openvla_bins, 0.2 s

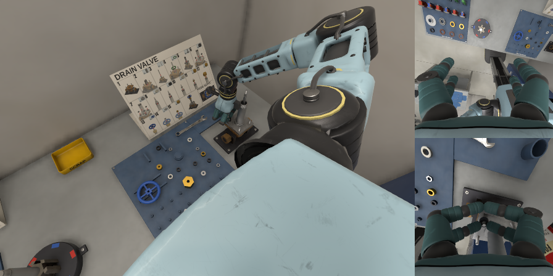R 72 -82 793, 0 53 85, 57 -69 44, 0, tips 19 -7 108, 19 7 108, -19 12 108, -19 -12 108. L -417 88 46, 0 53 85, 61 -67 42, 100, tips 19 58 131, 19 -58 131, -19 -58 131, -19 58 131. Base. Head -52 58. Camera 727, 0 -53 -85

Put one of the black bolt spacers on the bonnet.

128 123 120 128 128 128 29 128 123 129 128 134 129 128 131 129 128 125 129 128 128 128 128 128 128 227 128 128 128 128 128 128 128 128 128 128 128 128 128 128 128 128 128
